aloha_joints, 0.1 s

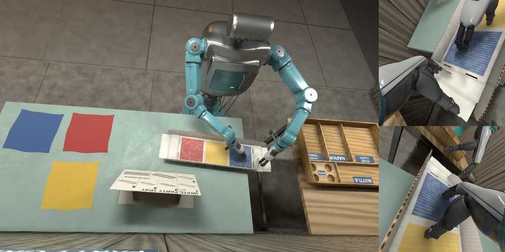R joints 56 0 -58 61 50 -55 -22, 545 79 815, 7 0 -100, 42 91 2, 96, tips 16 -11 122, 21 106 124, 4 106 125. L joints 81 43 -88 76 79 -57 3, 571 259 864, -23 14 -96, -83 49 27, 96, tips 15 12 123, 21 -105 125, 4 -106 125. Torso joints 305. Base. Camera 960 -376 2076, -42 11 -90, 0 99 13
[1.417, 0.745, -1.533, 1.322, 1.380, -1.003, 0.058, 1.00, 0.015, 0.012, 0.123, 0.021, -0.105, 0.125, 0.004, -0.106, 0.125, 0.984, -0.003, -1.004, 1.065, 0.865, -0.961, -0.380, 1.00, 0.016, -0.011, 0.122, 0.021, 0.106, 0.124, 0.004, 0.106, 0.125, 0.305, 0.000, 0.000, 0.000]

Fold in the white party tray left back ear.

[1.416, 0.723, -1.527, 1.312, 1.409, -1.016, -0.022, 1.00, 0.015, 0.012, 0.123, 0.022, -0.104, 0.125, 0.004, -0.106, 0.125, 0.979, -0.017, -1.013, 1.008, 0.862, -0.955, -0.391, 0.90, 0.019, -0.007, 0.123, 0.021, 0.106, 0.124, 0.003, 0.101, 0.127, 0.304, 0.000, 0.000, 0.000]
